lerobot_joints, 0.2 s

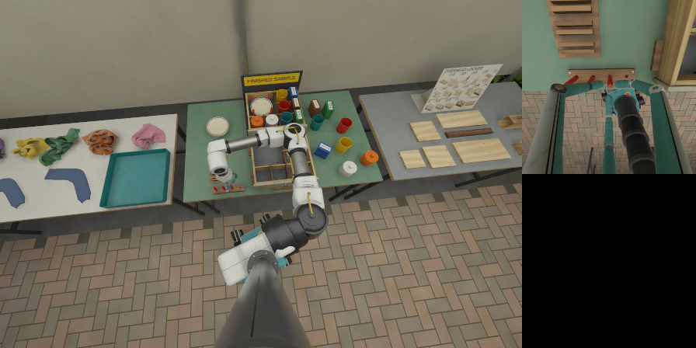R joints 80 28 -87 108 -101 91 41, 407 0 112, 0 0 -100, -77 -63 0, 26, tips 0 -20 199, 17 10 199, -17 10 199. Torso joints 382. Base. Camera 46 -30 1081, 32 -16 -93, -44 -90 0
{"j1.pos": 80.1, "j2.pos": 27.9, "j3.pos": -86.9, "j4.pos": 108.5, "j5.pos": -100.6, "j6.pos": 91.2, "j7.pos": 41.0, "grip.pos": 15, "thumb_x.pos": 0.0, "thumb_y.pos": -19.5, "thumb_z.pos": 199.3, "index_x.pos": 17.0, "index_y.pos": 10.2, "index_z.pos": 199.3, "middle_x.pos": -16.9, "middle_y.pos": 9.8, "middle_z.pos": 199.0, "t1.pos": 382.0, "forward.pos": 0.0, "left.pos": 0.0, "turn_left.pos": 0.0}

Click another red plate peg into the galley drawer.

{"j1.pos": 79.9, "j2.pos": 28.1, "j3.pos": -87.1, "j4.pos": 108.6, "j5.pos": -100.8, "j6.pos": 90.9, "j7.pos": 40.9, "grip.pos": 15, "thumb_x.pos": 0.0, "thumb_y.pos": -18.9, "thumb_z.pos": 199.3, "index_x.pos": 16.3, "index_y.pos": 10.8, "index_z.pos": 199.3, "middle_x.pos": -17.0, "middle_y.pos": 9.8, "middle_z.pos": 199.0, "t1.pos": 382.0, "forward.pos": 0.0, "left.pos": 0.0, "turn_left.pos": 0.0}
